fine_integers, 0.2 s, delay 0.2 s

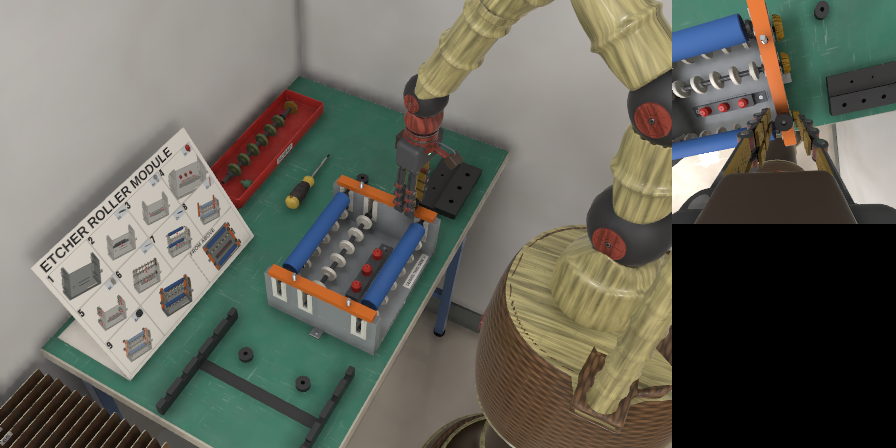R 432 -137 137, 0 0 -100, -19 -98 0, 42. Base. Camera 95 818 1232, 31 -57 -76, -88 -48 0
43154,-13737,13694,-31241,2979,-7,4218,0,0,0

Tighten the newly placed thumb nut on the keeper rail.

43129,-13757,13697,-29845,-9794,-19,4221,-11,4,3
